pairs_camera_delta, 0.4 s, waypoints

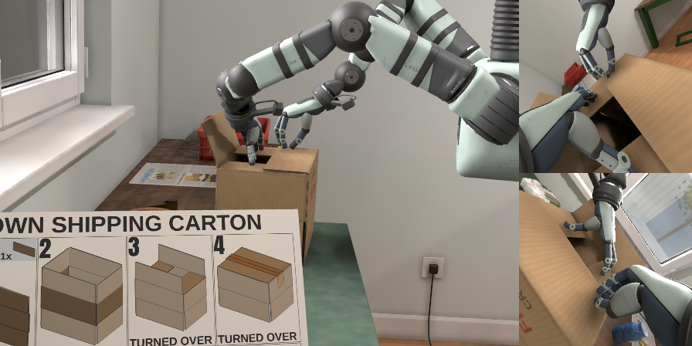R 68 -65 1730, -22 95 20, -97 -21 -8, 5, tips 13 33 102, 17 51 106, 3 51 105, -10 52 102. L -9 -27 1652, 10 97 24, -12 25 -96, 81, tips 16 31 88, 18 -110 89, 5 -111 91, -10 -111 87. Base. Camera 1274, 4 -98 -22

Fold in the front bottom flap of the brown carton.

R: position x=+9 y=+3 z=-2 rotation rx=+0.1 ry=-0.5 rz=-0.3 grip=+10 thumb thumb_x=+0 thumb_y=-10 thumb_z=+4 index index_x=+0 index_y=+1 index_z=+0 middle middle_x=+1 middle_y=+0 middle_z=+0 ring ring_x=+0 ring_y=+0 ring_z=+0 | L: position x=-1 y=+3 z=+0 rotation rx=-0.2 ry=+0.0 rz=-0.2 thumb thumb_x=-2 thumb_y=+0 thumb_z=+0 index index_x=+0 index_y=+0 index_z=+1 middle middle_x=-1 middle_y=+1 middle_z=+1 ring ring_x=+0 ring_y=+0 ring_z=+0 | base forward=+1 left=+0 turn_left=+0.0
